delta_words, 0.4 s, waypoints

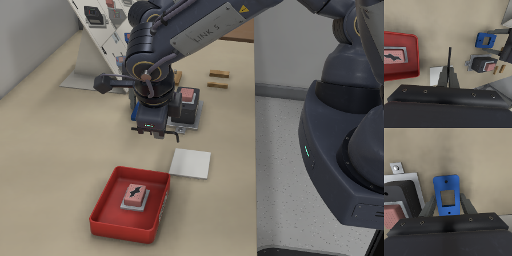R -86 505 872, -1 100 0, -99 -1 12, 57. L -39 432 649, 5 91 42, 11 -42 90, 4. Base. Camera 521, 3 54 84, 100 -6 0

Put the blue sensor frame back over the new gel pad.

R left 1 up 34 tipright 1 close 7 L right 0 tipaway 0 close 4 B500500501
